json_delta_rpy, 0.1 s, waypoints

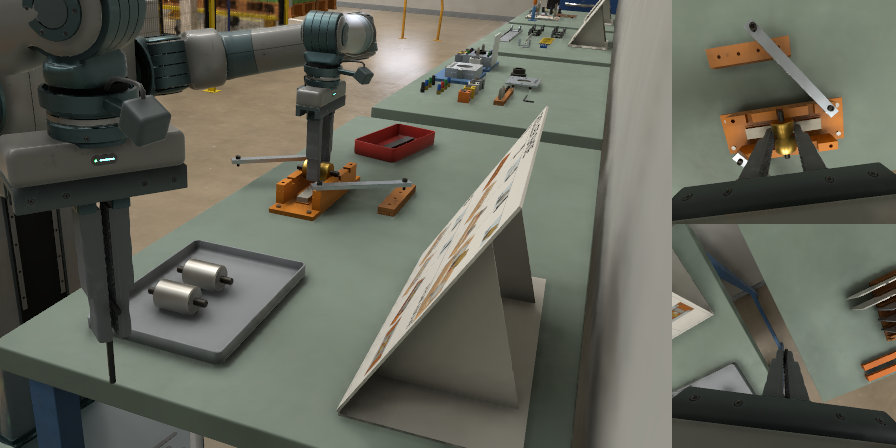R 694 -419 156, 0 0 -100, -39 -92 0, 4. L 432 289 51, 0 0 -100, 19 -98 0, 37. Base. Camera 1110 -740 467, -48 78 -39, 84 54 5

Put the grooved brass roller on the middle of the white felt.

{"right": {"position": {"x": -0.4, "y": 0.3, "z": 0.5}, "rotation": {"roll": 0.0, "pitch": 0.0, "yaw": 0.2}, "grip": 0.00}, "left": {"position": {"x": 0.4, "y": 0.3, "z": -8.7}, "grip": 0.00}, "base": {"forward": -0.1, "left": 0.0, "turn_left": 0.0}}
